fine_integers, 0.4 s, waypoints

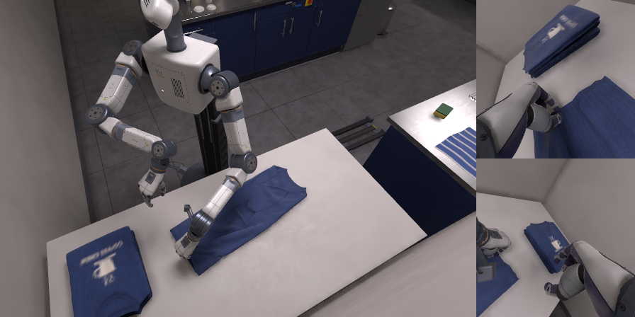R 526 161 257, 8 -1 -100, 99 -12 9, 29, tips 15 16 124, 15 77 126, 7 43 74, -10 41 66, -21 39 60. L 596 317 46, -6 3 -100, -89 46 7, 0, tips 16 -40 123, 17 -54 124, 7 -45 63, -10 -43 56, -22 -42 51. Base. Camera 790 669 1183, -52 -27 -81, -47 88 0
52623,16136,25693,23023,20399,867,2880,1462,1646,12425,1513,7734,12561,660,4320,7437,-987,4052,6555,-2141,3873,5998,59616,31662,4575,16176,-26509,-868,0,1568,-4010,12292,1695,-5437,12411,666,-4473,6296,-1009,-4295,5583,-2183,-4170,5097,0,0,0

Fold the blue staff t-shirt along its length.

52629,16131,25690,23022,20398,872,2900,1488,1792,12427,1515,7751,12562,658,4360,7370,-989,4054,6570,-2117,3874,6001,60712,31047,6253,16166,-26506,-871,0,1663,-4908,11949,1840,-4455,12011,662,-4481,6297,-1025,-4324,5567,-2145,-4168,5093,1,0,1
